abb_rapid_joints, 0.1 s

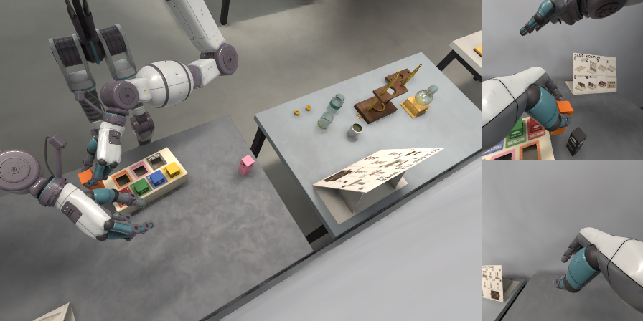R joints 109 54 -116 111 10 -17 140, 734 -82 357, 17 76 -62, 98 -7 19, 24, tips 22 27 153, 22 88 155, 8 55 93. L joints 38 27 -63 126 0 -61 91, 503 -172 197, 13 -68 -72, -98 -1 -18, 18, tips 21 -30 153, 23 -82 155, 8 -55 80. Torso joints 550. Base. Camera 978 -81 1049, -34 35 -88, 49 86 15
T_ROB_R: MoveAbsJ [109.0,54.4,-115.9,111.1,9.7,-16.9,139.5], vmax, fine, tool0;
T_ROB_R: g_MoveTo 23.7;
T_ROB_R: Set_thumb [21.7,27.3,153.1];
T_ROB_R: Set_index [22.2,88.0,154.6];
T_ROB_R: Set_middle [8.3,54.9,93.0];
T_ROB_L: MoveAbsJ [38.4,26.9,-63.5,126.1,-0.1,-60.7,91.1], vmax, fine, tool0;
T_ROB_L: g_MoveTo 18.1;
T_ROB_L: Set_thumb [21.0,-30.3,153.0];
T_ROB_L: Set_index [22.8,-82.3,154.7];
T_ROB_L: Set_middle [8.4,-55.2,79.6];
Set_torso [550.0];
Set_base [0.0,0.0,0.0];

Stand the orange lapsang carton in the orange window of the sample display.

T_ROB_R: MoveAbsJ [109.0,54.4,-115.9,111.0,9.7,-16.9,139.5], vmax, fine, tool0;
T_ROB_R: g_MoveTo 23.5;
T_ROB_R: Set_thumb [21.8,26.8,153.2];
T_ROB_R: Set_index [22.8,87.3,154.6];
T_ROB_R: Set_middle [8.2,54.9,93.0];
T_ROB_L: MoveAbsJ [34.5,31.3,-63.3,128.7,-3.3,-62.1,92.6], vmax, fine, tool0;
T_ROB_L: g_MoveTo 3.0;
T_ROB_L: Set_thumb [22.3,-40.1,151.3];
T_ROB_L: Set_index [23.9,-73.6,152.7];
T_ROB_L: Set_middle [8.4,-55.2,79.5];
